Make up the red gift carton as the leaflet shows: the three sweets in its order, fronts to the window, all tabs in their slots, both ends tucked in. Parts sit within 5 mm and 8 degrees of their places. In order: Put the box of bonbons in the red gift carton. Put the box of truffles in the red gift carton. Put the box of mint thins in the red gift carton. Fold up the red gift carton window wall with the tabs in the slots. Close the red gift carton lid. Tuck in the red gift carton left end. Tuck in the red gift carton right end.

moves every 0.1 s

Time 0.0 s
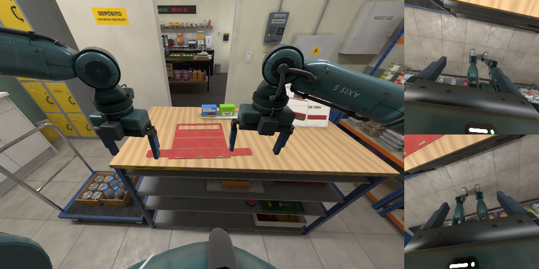C537 R537568319502600500599498490110e604534290 L456570315500600501599500489110e394497276 E506538

hold
E500510
E500535
E500567
E500592
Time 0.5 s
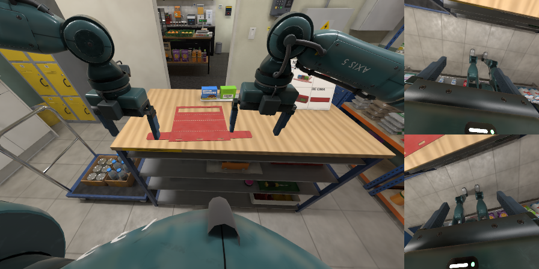C546 R537565320502600500599498490110e604530292 L456567316500600501599500489110e394494278 E506547

E500597
E500579
hold
hold
hold
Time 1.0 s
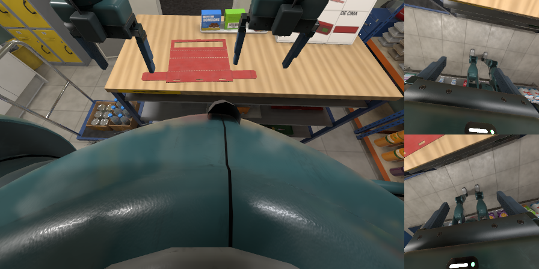C565 R537559325502600500599498490110e604525296 L456561321500600501599500489110e394488282 E506566

hold
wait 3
E495498
E477490
E447476
E413460
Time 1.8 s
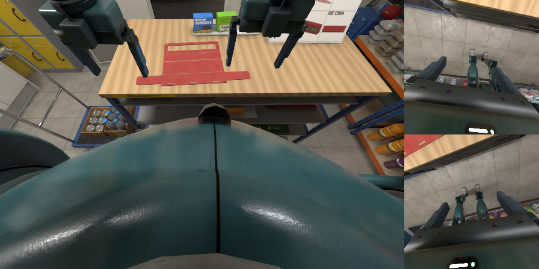C564 R532559326502600500600498494110e601525301 L452561319500600501600500494110e392488277 E504565

E383446
E364437
E357433
E363436
E383446
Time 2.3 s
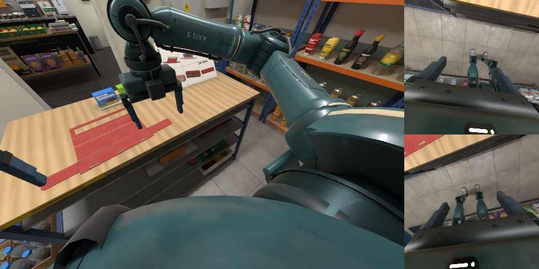C545 R465565319501600501579498561110e533531345 L409567261500600501580500560110e390494190 E463546

E414461
E450477
hold
hold
hold
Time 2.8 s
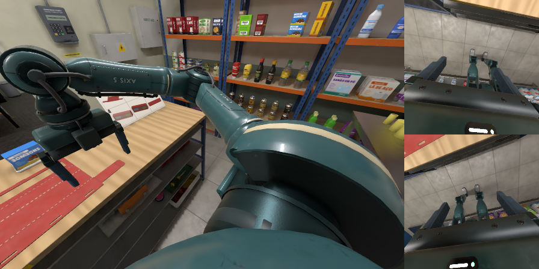C537 R440568303501600502558498582110e498534348 L404570231499600501558500581110e407497158 E446538

hold
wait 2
B500500501
B501498506
B503495514
B506491523
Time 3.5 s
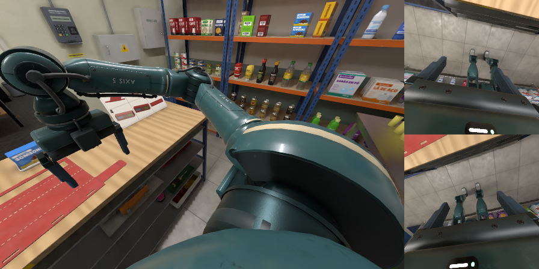C537 R440568303501600502558498582110e498534347 L404570231499600501558500581110e406497158 E446538

B508488532
B510486541
B512483549
B515481556
B516478562
